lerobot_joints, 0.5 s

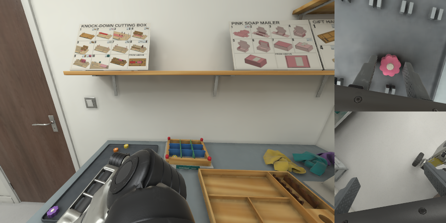R joints 145 53 -123 120 -51 115 -169, 272 -289 341, -32 -34 -88, -73 68 0, 110. L joints -50 -8 81 126 -133 89 12, -49 508 25, 6 22 -97, 97 -26 0, 45. Torso joints 481. Base. Head 80 18. Camera 56 92 538, 17 94 -31, 98 -17 0
{"right_j1.pos": 145.3, "right_j2.pos": 53.3, "right_j3.pos": -122.9, "right_j4.pos": 120.2, "right_j5.pos": -51.4, "right_j6.pos": 115.3, "right_j7.pos": -168.9, "right_grip.pos": 100, "left_j1.pos": -49.7, "left_j2.pos": -7.8, "left_j3.pos": 81.3, "left_j4.pos": 125.9, "left_j5.pos": -133.4, "left_j6.pos": 89.4, "left_j7.pos": 11.5, "left_grip.pos": 41, "t1.pos": 480.7, "forward.pos": 0.0, "left.pos": 0.0, "turn_left.pos": 0.0, "pan.pos": 80.0, "tilt.pos": 17.9}

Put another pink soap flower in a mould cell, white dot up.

{"right_j1.pos": 145.3, "right_j2.pos": 53.3, "right_j3.pos": -122.9, "right_j4.pos": 120.2, "right_j5.pos": -51.4, "right_j6.pos": 115.3, "right_j7.pos": -168.9, "right_grip.pos": 100, "left_j1.pos": -49.7, "left_j2.pos": -7.8, "left_j3.pos": 81.3, "left_j4.pos": 125.9, "left_j5.pos": -133.4, "left_j6.pos": 89.4, "left_j7.pos": 11.5, "left_grip.pos": 34, "t1.pos": 480.7, "forward.pos": 0.0, "left.pos": 0.0, "turn_left.pos": 0.0, "pan.pos": 79.9, "tilt.pos": 17.9}
